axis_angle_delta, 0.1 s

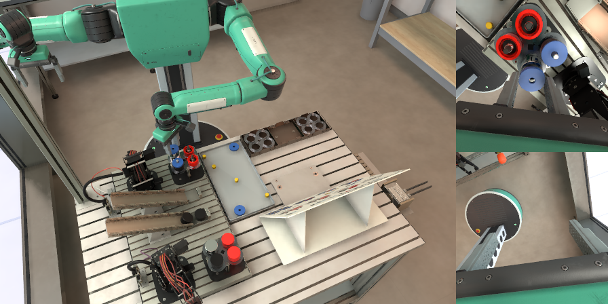R 295 -449 1169, -1 -1 -100, 0 -100 1, 110. L 513 -58 961, -1 1 -100, 72 -69 -1, 39. Base. Camera 1331 -14 1926, -61 12 -78, 21 98 -1

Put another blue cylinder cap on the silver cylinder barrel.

right position: 0.0 0.0 0.0
left position: 0.0 0.0 -0.4; gripper: 2.8
base: 0.0 0.0 0.0
